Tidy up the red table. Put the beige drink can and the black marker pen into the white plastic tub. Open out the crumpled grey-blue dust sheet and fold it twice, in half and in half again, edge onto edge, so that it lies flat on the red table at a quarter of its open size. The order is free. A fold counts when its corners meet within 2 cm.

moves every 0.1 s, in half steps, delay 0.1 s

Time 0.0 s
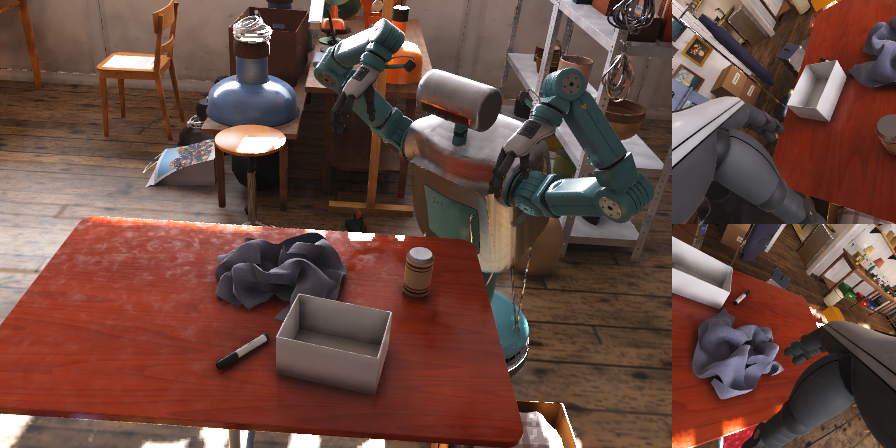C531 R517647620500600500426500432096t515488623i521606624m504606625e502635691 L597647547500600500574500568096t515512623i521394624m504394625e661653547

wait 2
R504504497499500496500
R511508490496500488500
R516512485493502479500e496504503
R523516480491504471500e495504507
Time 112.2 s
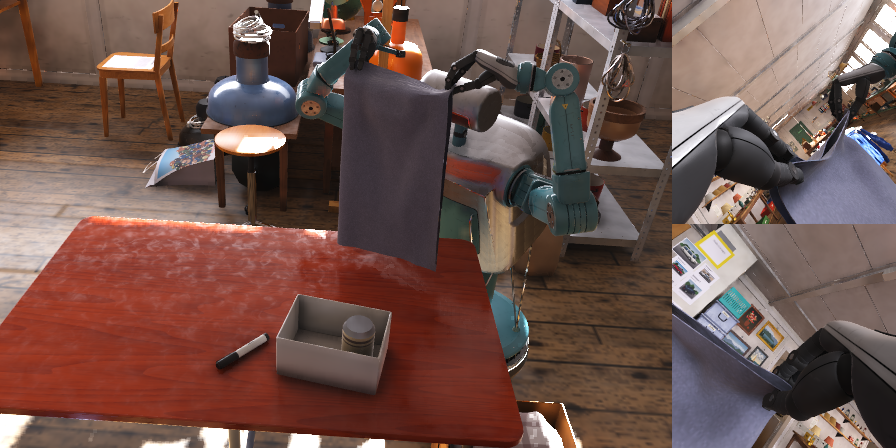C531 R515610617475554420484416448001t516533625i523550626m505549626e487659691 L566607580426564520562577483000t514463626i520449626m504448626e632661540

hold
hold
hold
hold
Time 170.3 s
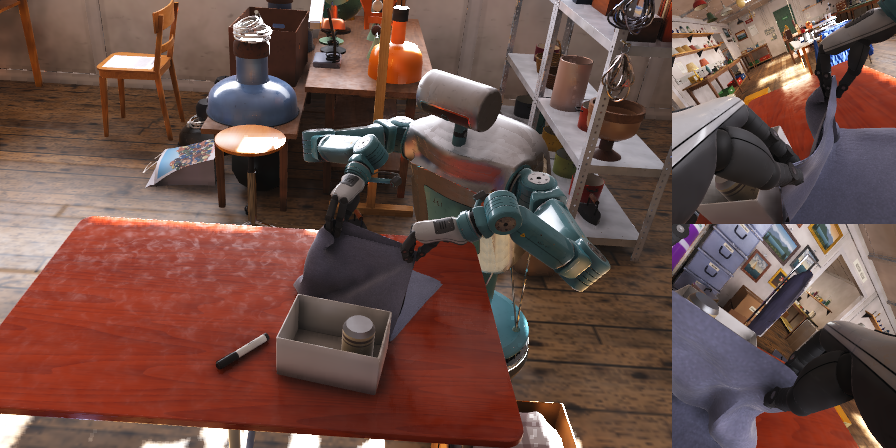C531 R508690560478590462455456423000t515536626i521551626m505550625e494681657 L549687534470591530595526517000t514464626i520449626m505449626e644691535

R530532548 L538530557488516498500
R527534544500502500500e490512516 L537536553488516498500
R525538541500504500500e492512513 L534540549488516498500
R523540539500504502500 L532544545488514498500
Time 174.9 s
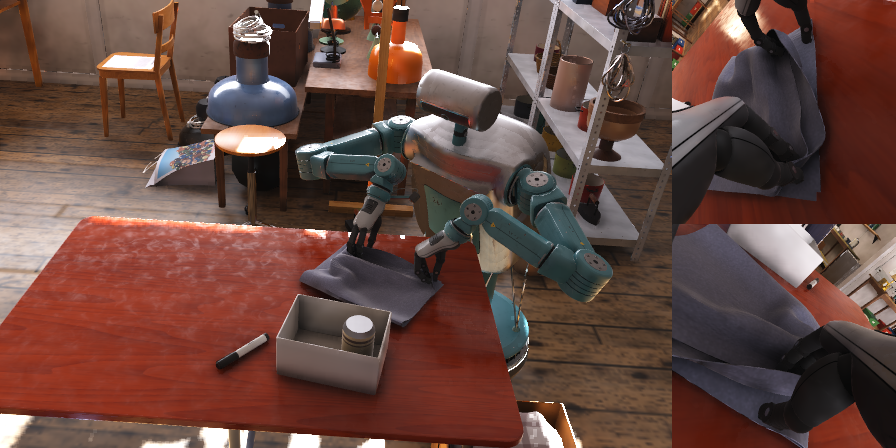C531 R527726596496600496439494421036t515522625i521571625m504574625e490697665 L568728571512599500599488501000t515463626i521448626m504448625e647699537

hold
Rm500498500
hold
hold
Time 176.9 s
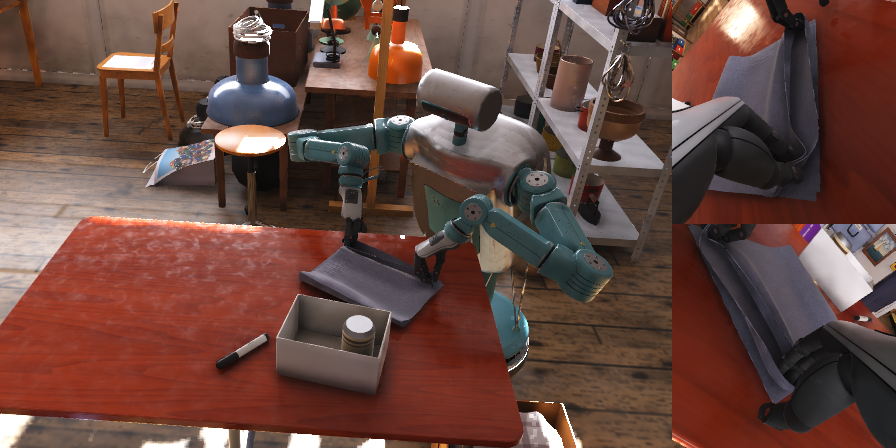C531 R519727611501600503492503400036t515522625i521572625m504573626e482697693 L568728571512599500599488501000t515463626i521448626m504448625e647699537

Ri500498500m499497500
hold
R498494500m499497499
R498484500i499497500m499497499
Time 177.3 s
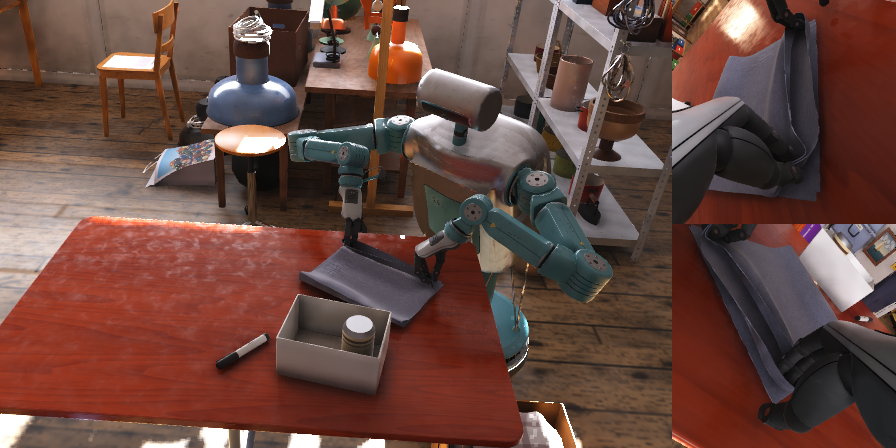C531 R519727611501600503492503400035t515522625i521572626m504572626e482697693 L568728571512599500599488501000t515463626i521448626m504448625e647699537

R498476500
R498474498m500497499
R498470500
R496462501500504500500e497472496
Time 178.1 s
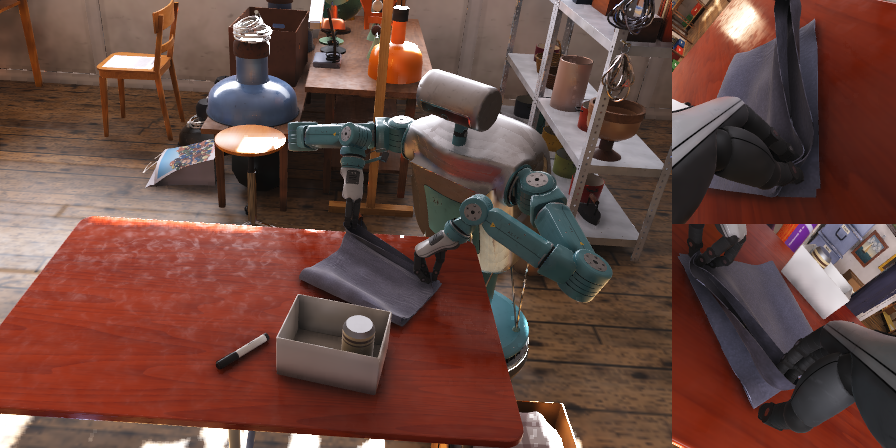C531 R519712613500600500487500401035t515522625i521572626m505573626e481690692 L568728571511599500599489501000t515463626i521448626m505448626e647699537

R486464512494512501500m498494498
R487480506
Ri500494499m497491497
Ri499493499
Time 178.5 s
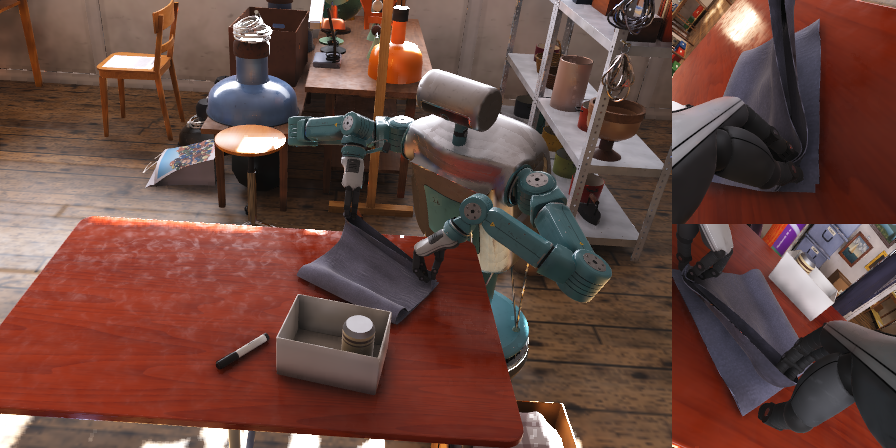C531 R519707614500600497484497401038t515522625i522574626m506575627e481687694 L567727571510599501599490501001t515462626i521446627m505447626e647699537

Rm497490497
Ri499493499m497489496
R492504499498510502500i500492499m497489496
R495520493498514502500m497489496
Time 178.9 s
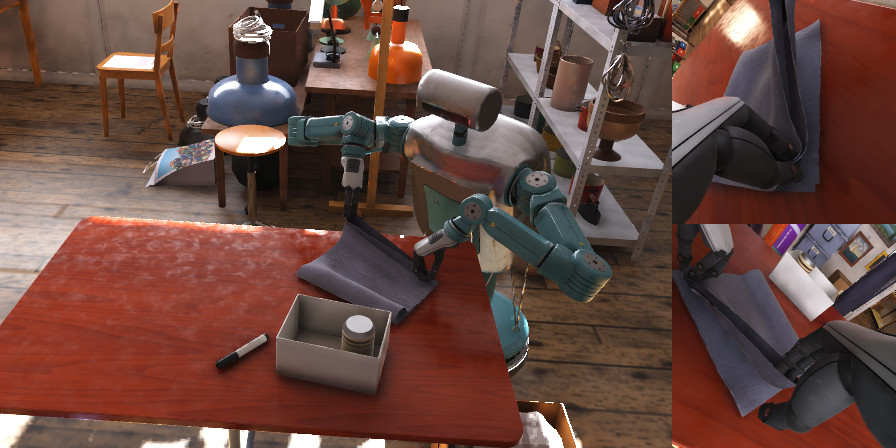C531 R519707614501600497483497401036t515522625i521573626m505574626e481687694 L567727571510600501600490501001t515462626i521446627m505447626e647699537

R500536488500518502500m497490496
R504542485500518502500i500495499
R504544487500518502500m498494497
R504542489500516502500i500500499m499496498
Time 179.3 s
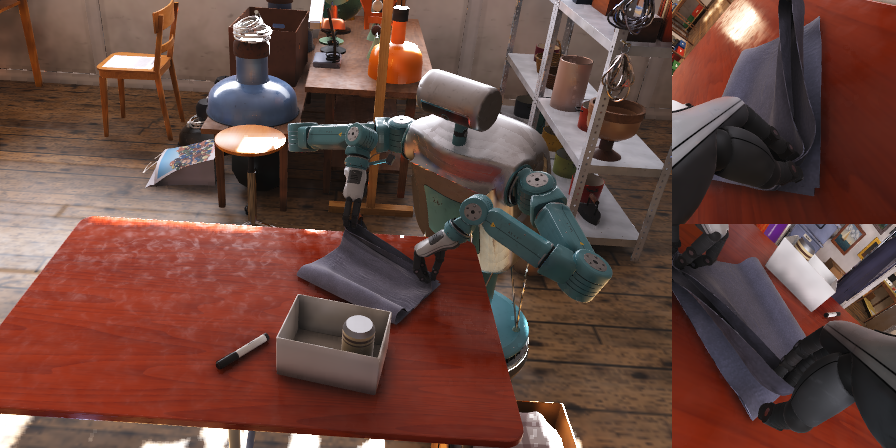C531 R520715611500600497475497403029t515522625i521566625m503566623e481690691 L567728571511599500599489501000t515462626i521446627m505447626e647699537

R503542493500514500500i500503500m499499499
R504538497498514500500i500505501m500501501
R502536502498512500500i500504501m500502501e503512495
R502534502500510502500m501503502
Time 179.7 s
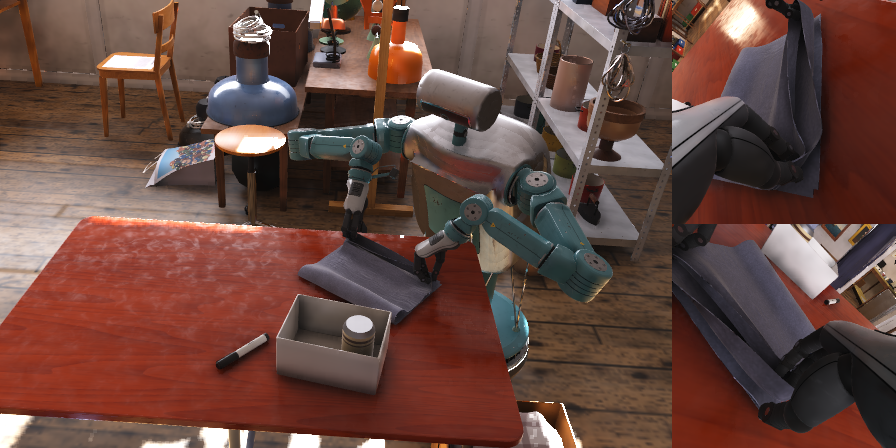C531 R521723611499600497466496406030t515522625i521569625m502566623e482694688 L568728571511599500599489501000t515462626i521447626m504447626e647699537

R502524500500508500500i500501500m501503501
R502512500500504500500m501504502
Rm500504501
Rm500503501
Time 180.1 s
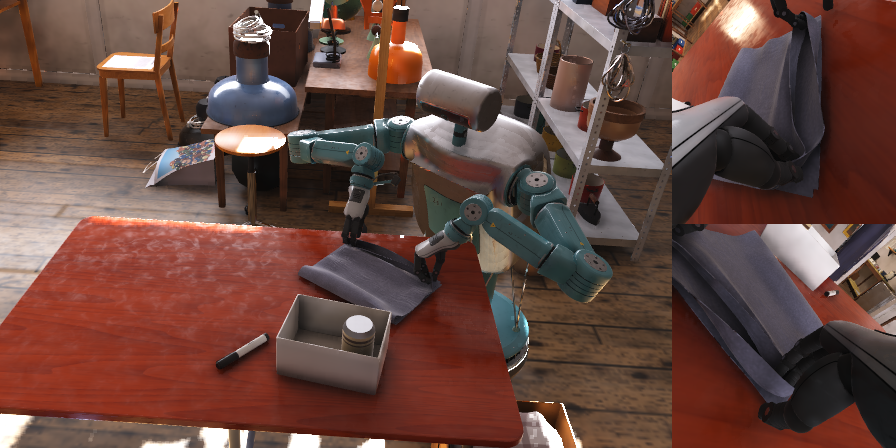C531 R521727611499600497462496407033t515522625i521571625m504569625e482696688 L568728571512599500599488501000t515462626i521447626m504448626e647699537

Rm500502501
Rm501502501
hold
R503500495
R511496492502504500500
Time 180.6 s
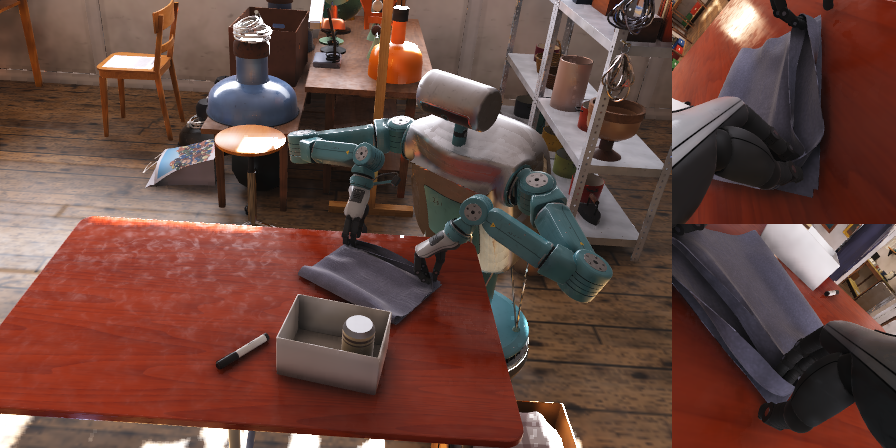C531 R521727611499600497462496407034t515522625i521571625m505572626e482696688 L568728571512599500599488501000t515462626i521447626m504448626e647699537

R518494489m500500499
R522492486502504500500
R522490486502506500500m500499500
R520484485
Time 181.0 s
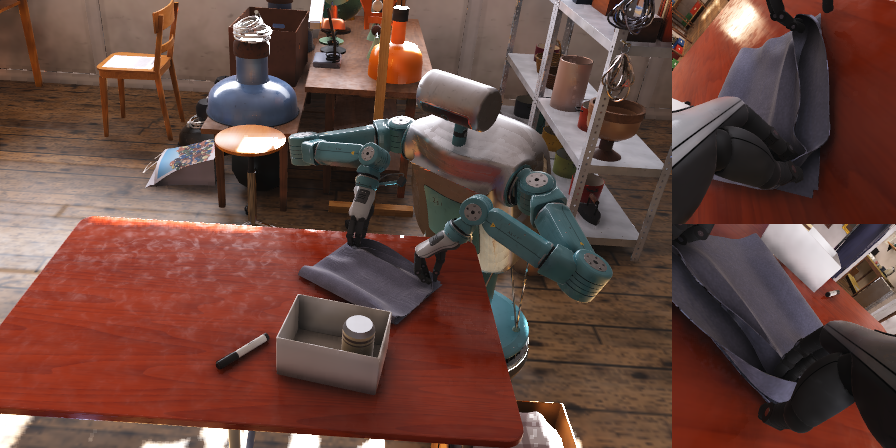C531 R525726608499600498459498409034t515522625i521571625m505572625e483695682 L568728571512599500599488501000t515462626i521447626m504448626e647699537

R518476487502504498500
R515470490
R511466490
R507468491502500500500
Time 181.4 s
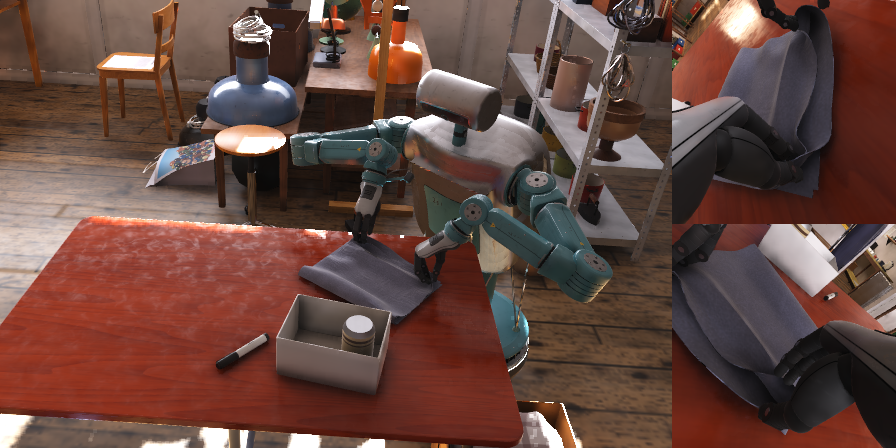C531 R528720606500600499457499410034t515522625i521571625m505571626e485692675 L568728571512599500599488501000t515462626i521447626m504448626e647699537

R505474493
R504486497
R502496500
hold
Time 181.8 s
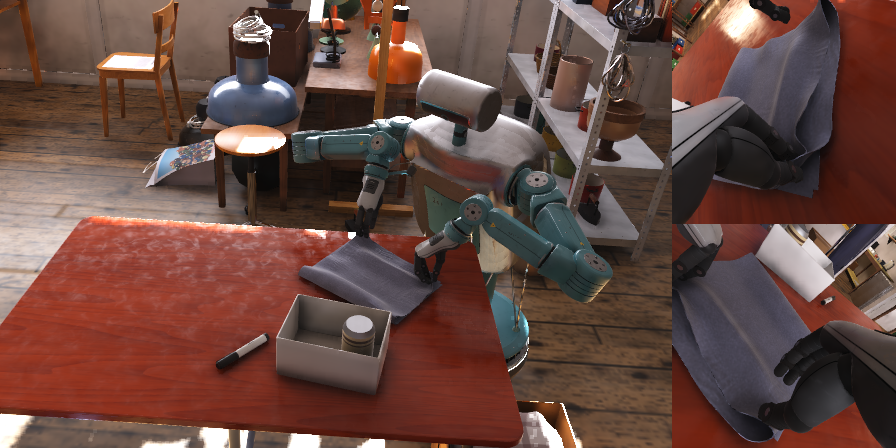C531 R529716605500600500457500410034t515522625i521571625m505571626e486689672 L568728571512599500599488501000t515462626i521447626m504448626e647699537

hold
R497500505496490501500t500499500i500502500m500501500
R493498509492480503500t500498500m500502500
R490498516490472504500i500502500
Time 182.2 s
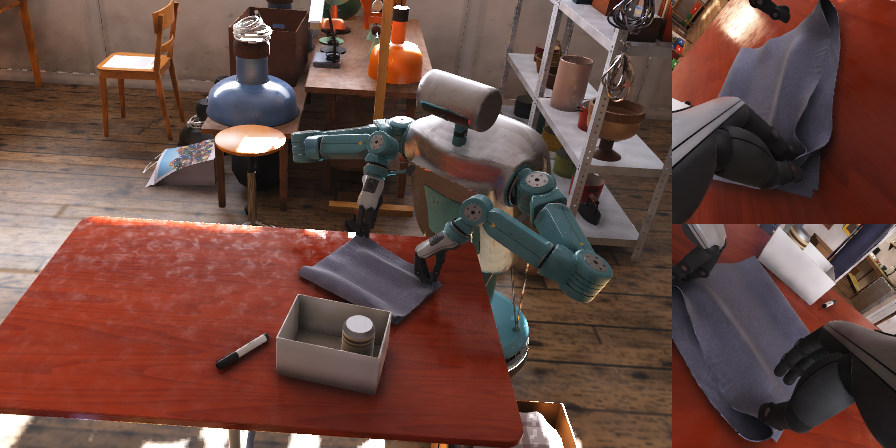C531 R529716606499600498462498408035t515522625i521572625m505572626e485689673 L568728571512599500599488501000t515462626i521447626m504448626e647699537

R489498518488464504500
R487498518484460503500e484516578
R487498518484460503500
R487496520484462501500
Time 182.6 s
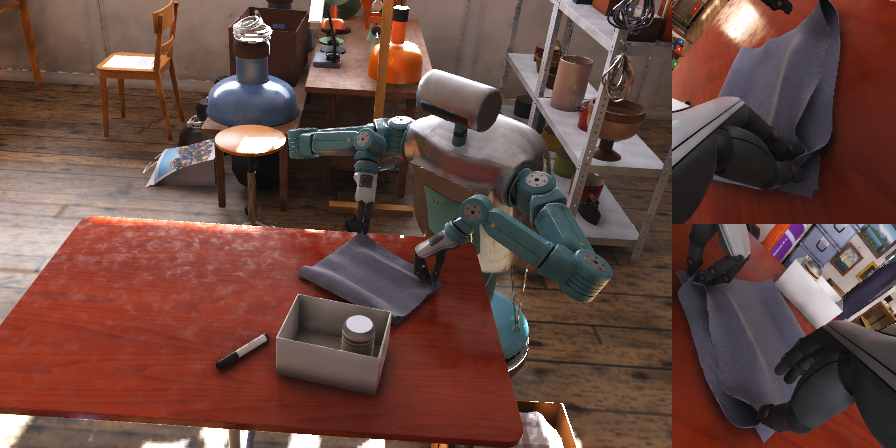C531 R527715609498599488487488402038t515521625i521573625m505573626e482692686 L568728571512599500599488501000t515462626i521447626m504448626e647699537

R487498520486462498500
R487500518486460498500
R488504516484460499500
R492512515481462497500
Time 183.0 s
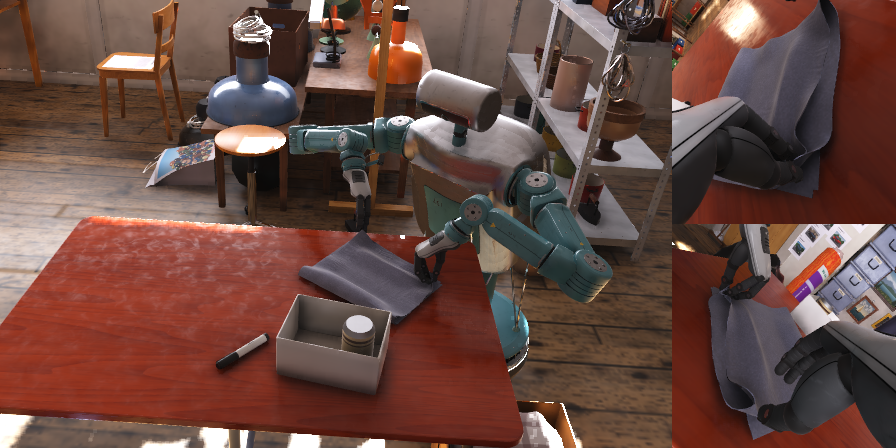C531 R524715613504597477515477404038t515521625i521573625m505573626e481697703 L568728570512599500599488501000t515462626i521447626m504448626e647699537

R496520513481464493500
R497524509483466493500
R499524504483470493500
R501524496489480496500
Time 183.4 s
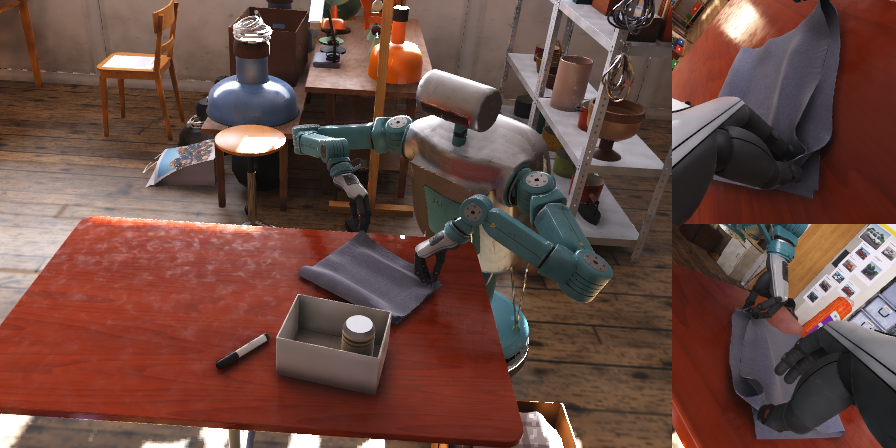C531 R524718615515593467537463415038t515520625i521573625m505573626e484702715 L568728571512599500599488501000t515462626i521447626m504448626e647699537

R506524487494490499500
R511524482
R509526482500498500500
R509524482
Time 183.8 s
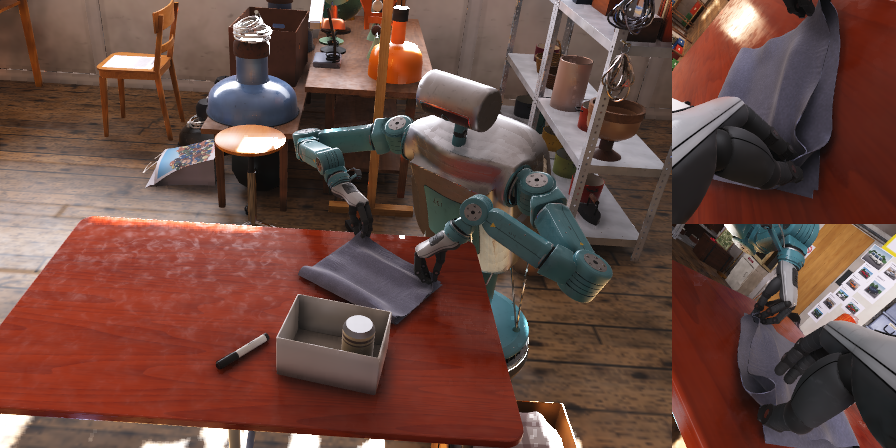C531 R526723612519591464542459419038t515520625i521573625m505573626e485706715 L568728571512599500599488501000t515462626i521447626m504448626e647699537

R508522485
R507512491
hold
R500500498
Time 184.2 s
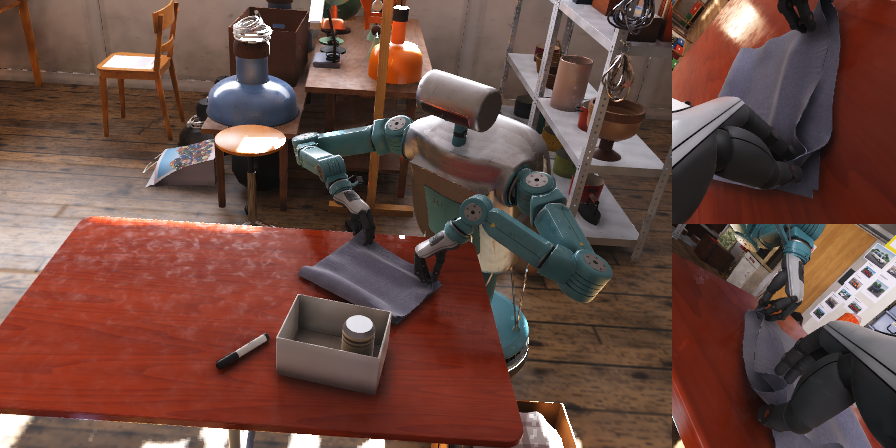C531 R527727609519591464543459419038t515520625i521573625m505573626e485709712 L568728571512599500599488501000t515462626i521447626m504448626e647699537

hold
hold
hold
R500498500t500504500i500498500m500496500
R500494500t500506500i500496500m500494500
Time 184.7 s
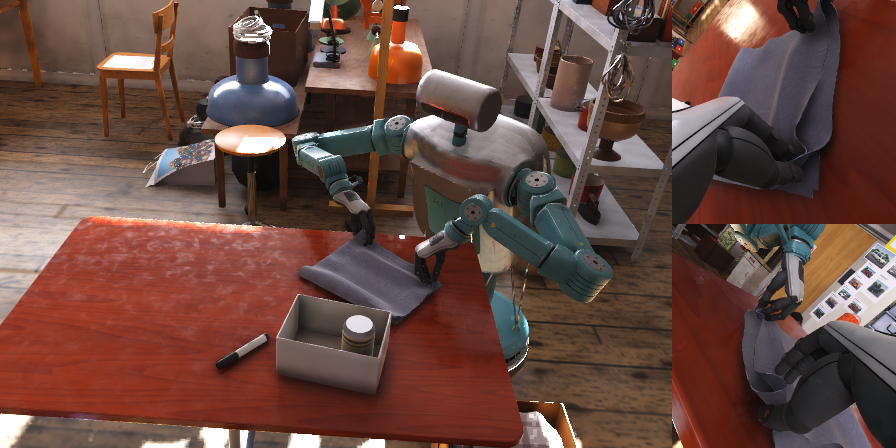C531 R527727609519591464543459419038t515520625i521573625m505573626e485709712 L568728571512599500599488501000t515462626i521447626m504448626e647699537

Rt500506500i500496500m500494500
R500496500t500505500i500496500m500494500
Rt500505500i500495500m500494500
R500500500t500505500m500494500
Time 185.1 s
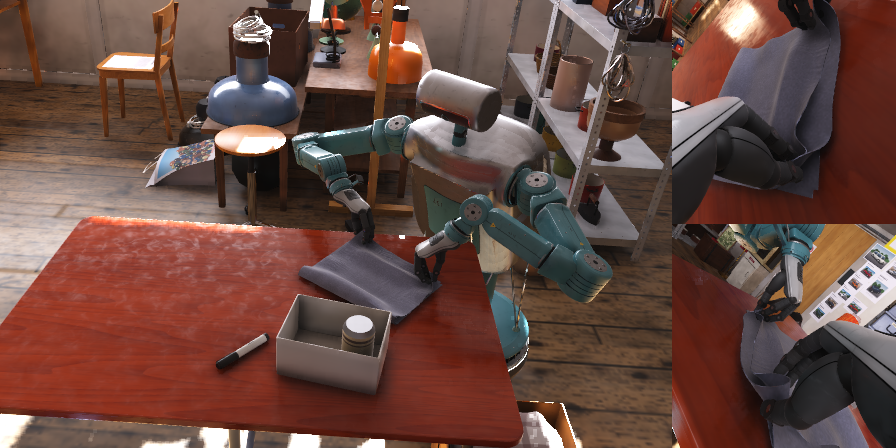C531 R527726609519591464543459419026t515527625i521569625m505566626e485708712 L568728571512599500599488501000t515462626i521447626m504448626e647699537

Rt500505500i500495500m500494500
R500504500t500505500i500495500m500494499e500494502
Rt500505500i500495500m500494499
Rt500505500i500495500m500494500
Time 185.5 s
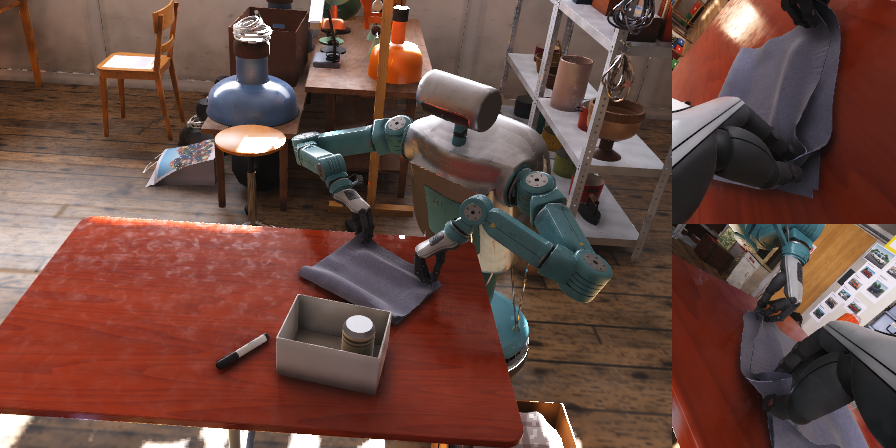C531 R527726609519591464543459419013t515533625i521563625m505559626e485708712 L568728571512599500599488501000t515462626i521447626m504448626e647699537

Rt500505500i500495500
Rt500505500i500495500m500495500
Rt500506500i500495500m500495500
Rt500507500i500494500m500494500
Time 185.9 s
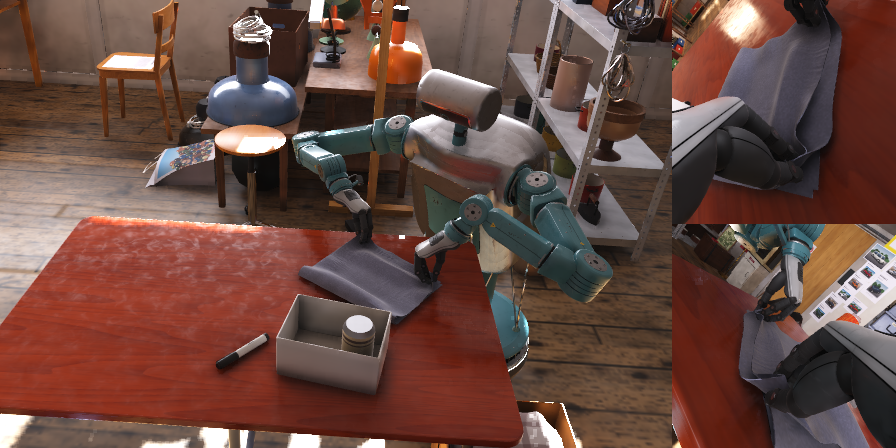C531 R527726609519591464543459419002t515538625i521557626m505553626e485708712 L568728571512599500599488501000t515462626i521447626m504448626e647699537

Rt500508499i500493499
Rt500504498i500492498m500494498
Rt500507498m500495497
Rt501512496m500493496
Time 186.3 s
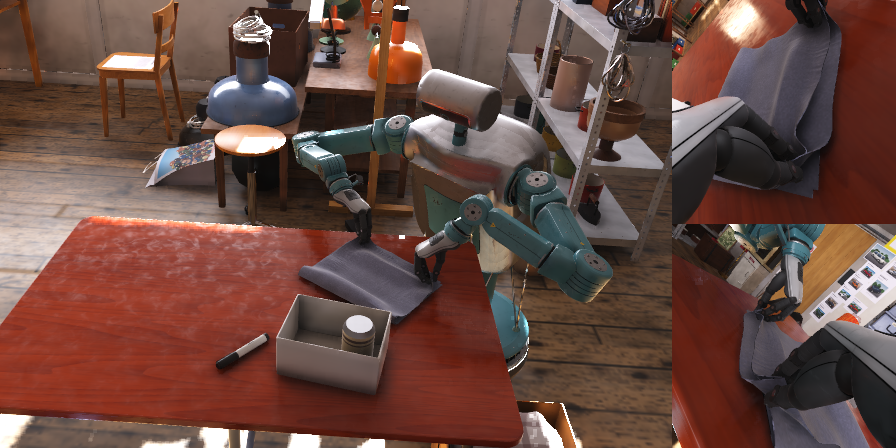C531 R527726609519591464543459419001t515537626i521554626m504552628e485708712 L568728571512599500599488501000t515462626i521447626m504448626e647699537

Rt501518495i499491497m500492496
Rt502521493i498489495m501491495
hold
Rm501491495
Ri500489496
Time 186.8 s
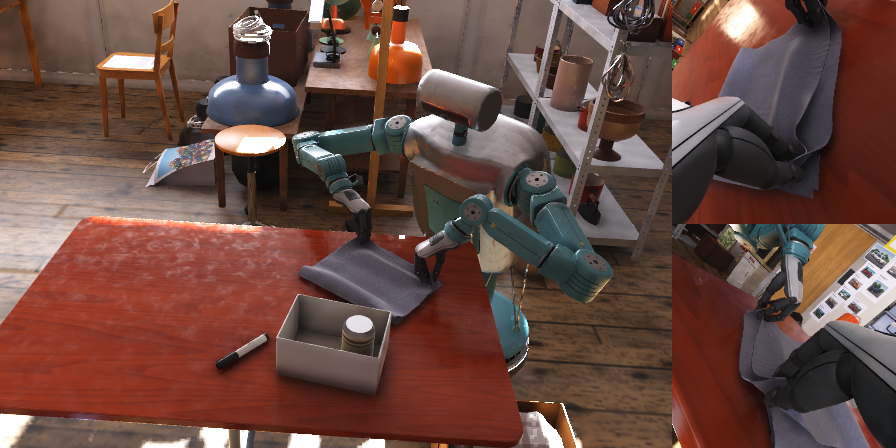C531 R527726609519591464543459419000t515538626i520553626m505552628e485708712 L568728571512599500599488501000t515462626i521447626m504448626e647699537

R498496498502502500500 L502502500502500500500
R493480495504504499500 L501482496503500508500
R489464492506508499500 L498462490507500515500
R484452490508510499500 L496446487509500519500
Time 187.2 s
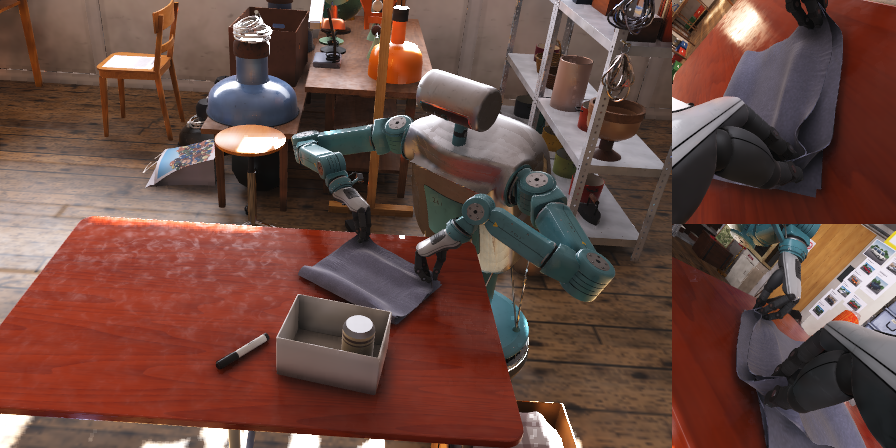C531 R526724609518592465541461418000t515538626i522553626m504552628e484707711 L568726570508600501600492501000t515462626i521447626m504448626e648699537

R480446487508510499500 L493438483509498521500
R472442480508512497500 L488436476509498521500
R467440471507514495500 L483436468511498518500
R461440462507514495500 L475438461513496516500
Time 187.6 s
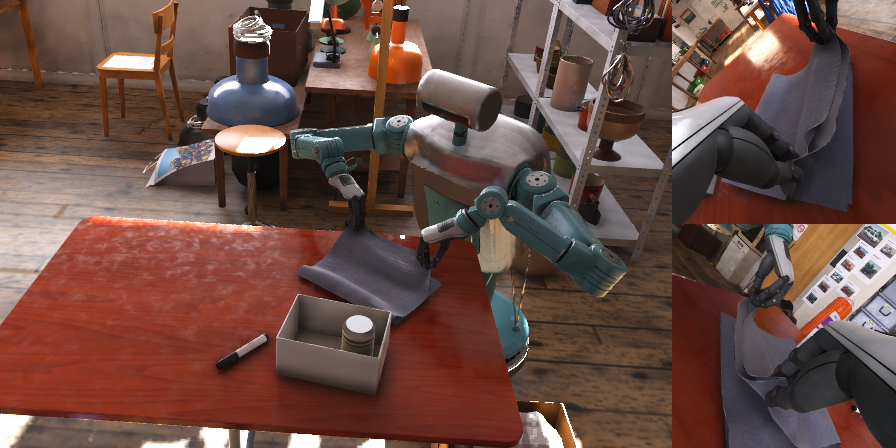C531 R521712606518593469533465412000t515538626i522553626m504552628e482701706 L565713566494599508600506502000t515462626i521447626m504448626e654695537

R456442452507512495500 L473440456510494515500
R453442447505512493500 L468442455510494511500e479486493
R451444445503512493500e500464447 L466444453510494511500
R449448446503514493500 L465450449512494510500
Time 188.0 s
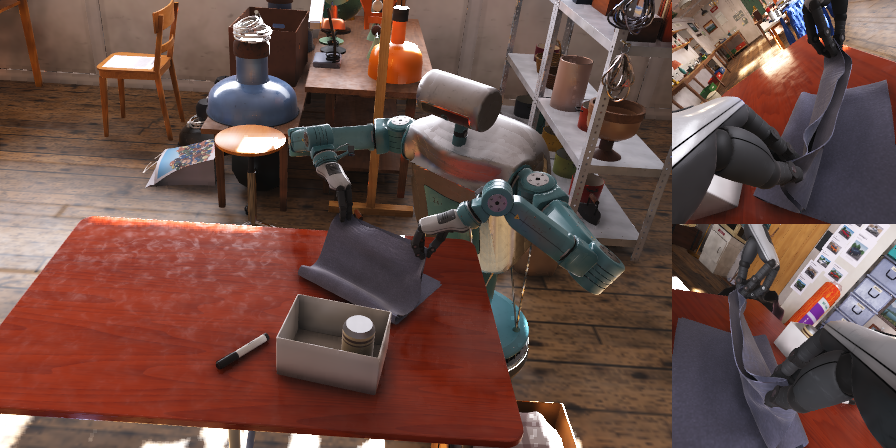C531 R512700596520594472523468408000t515538626i522553626m504553628e481695695 L559700557484597516599515507000t515462626i521447626m504448626e652693537

R450452443503514493500 L465454447512494510500
R450462439503512493500 L460462444511492508500
R449470437501512494500 L456470440511492506500
R449476437501510494500 L455476436511492506500
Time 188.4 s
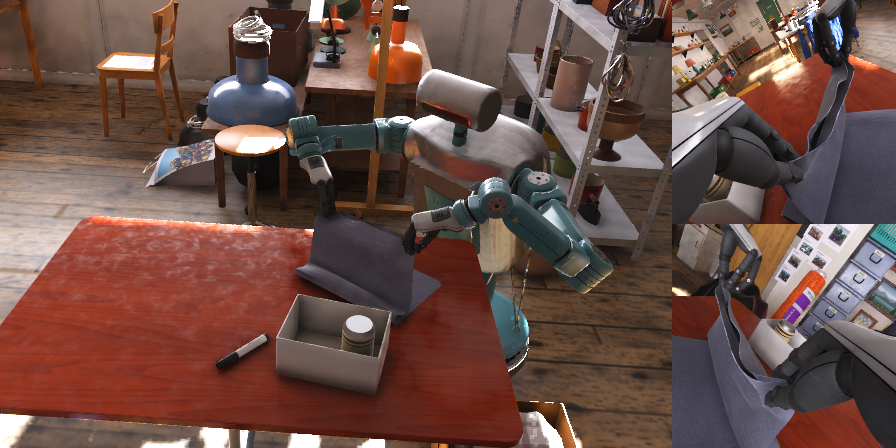C531 R501690583522594473514469406000t515538626i522553626m504553628e482689683 L550691546477594524597520513000t515462626i521447626m504448626e645692536

R449482435501510494500 L453482435511492506500
R449486433499510494500 L453486433511492506500
R449488437499510494500 L453488437511492506500
R457488446499508496500 L460490444509492505500
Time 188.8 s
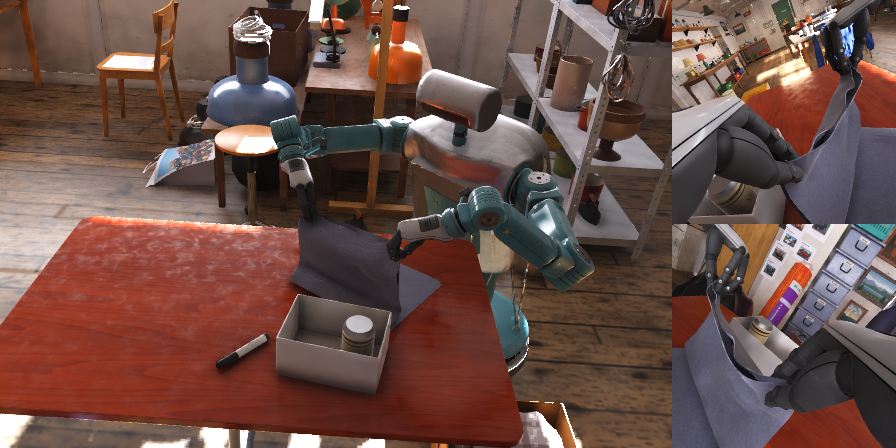C531 R490687570525592472506469405000t515538626i522553626m504553628e487684670 L540687532472591531595523520000t515462626i521447626m504448626e634691535

R470492462500506498500 L473494460505494503500
R495504495498502502500e500498502 L497506496498498502500
R521516527499498504500e476518540 L519516529494502499500
R536524549499496506500e466530562 L537522551489506498500
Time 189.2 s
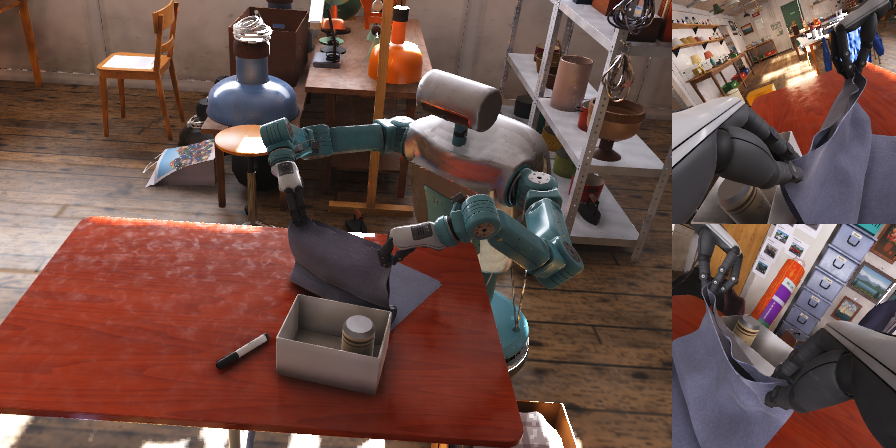C531 R487686565526592471503469405000t515538626i522553626m504553628e491680662 L536687528470590532594524523000t515462626i521447626m504448626e628690536

R542528556499492506500 L542526558487508496500e557512499
R544530558499490508500 L542530558487508494500e557510501
R544534558501490508500 L542532558489508494500e549508502
R541540552501490508500 L539538554489508494500
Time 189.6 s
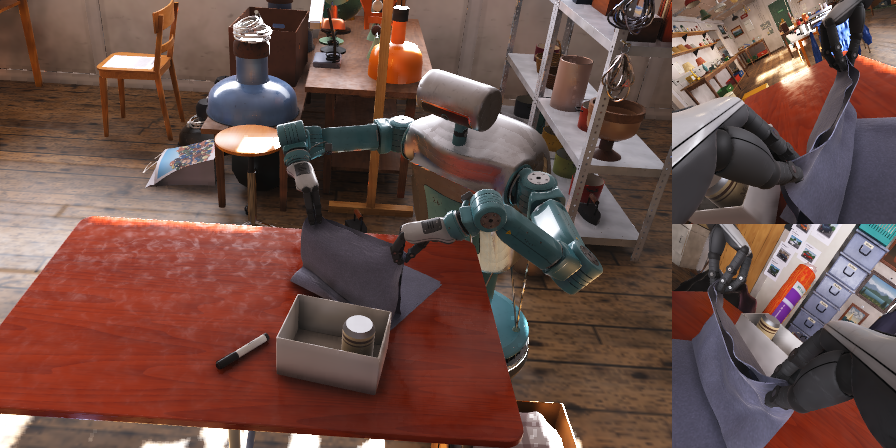C531 R496692577522593471510469406000t515538626i522553626m504553628e485687675 L545692539474593525596523516000t515462626i521447626m504448626e639693535

R536542549501488508500 L534540549489508494500
R534544545503486508500 L532544545489508492500
R531548540503486508500 L529548542488508490500
R530550538503486508500 L528550538488508490500
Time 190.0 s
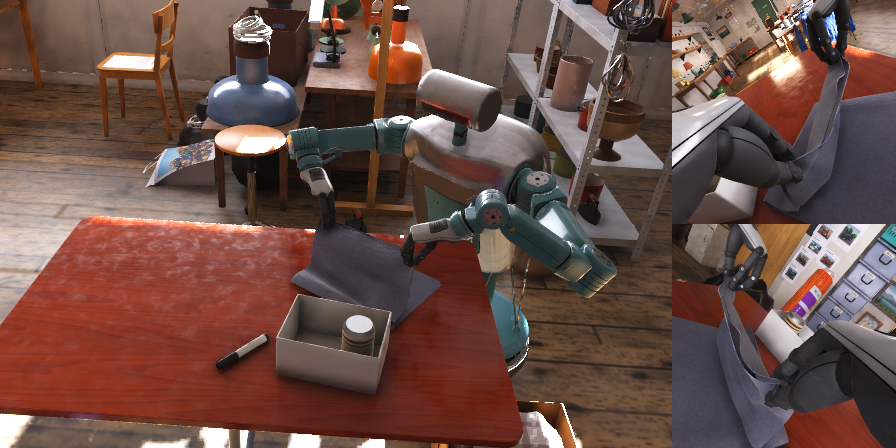C531 R503701586518595474520471407000t515538626i522553626m504553628e482692685 L553701549480596518598519509000t515462626i521447626m504448626e648695536

R528550538504486510500 L526548538489508492500
R526548534506488509500 L526548536489508492500
R526546532506488509500 L524546535490508489500
R525542530506488511500 L522542533490506489500
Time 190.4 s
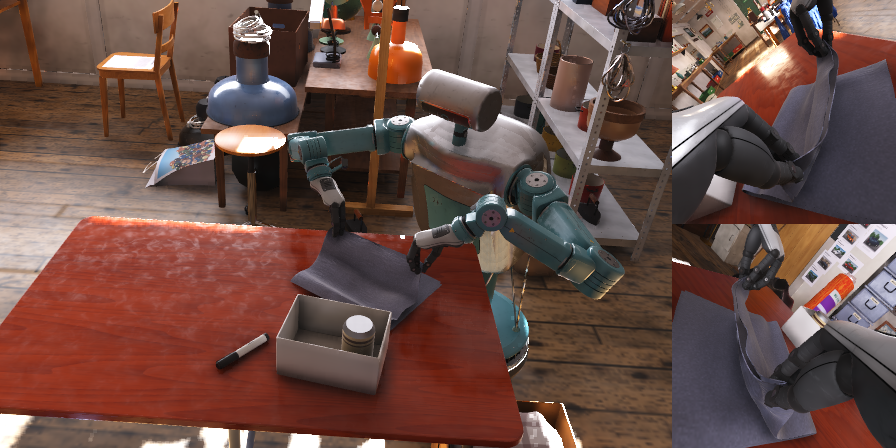C531 R509712594514597478530475408000t515538626i522553626m504553628e482697691 L559712557486599510599514502000t515462626i521447626m504448626e653697537

R523538529506488511500 L521538531492504489500
R521534527506490511500 L521534527492502491500
R518530521506492509500e500498510 L516530522494502491500
R510516513 L510516513497502494500
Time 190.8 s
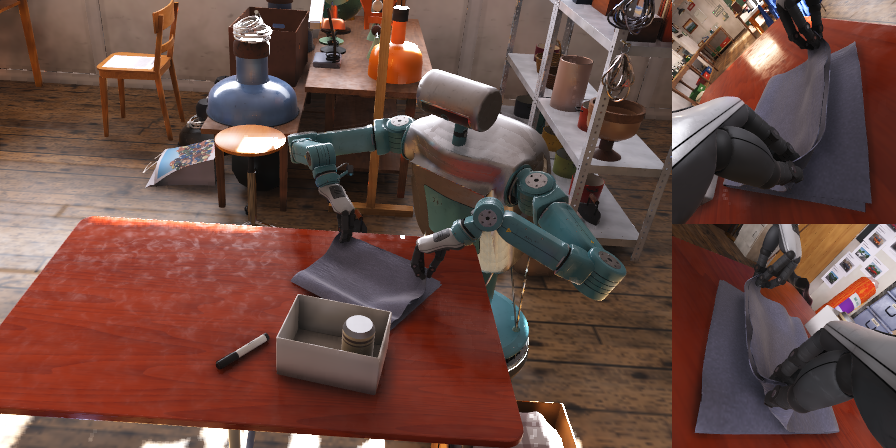C531 R514720600508598483540481410000t515538626i522553626m504553628e482700695 L563720563493600504600507499000t515462626i521447626m504448626e655698538

R501504504502498502500 L503506504
hold
L500500498
hold
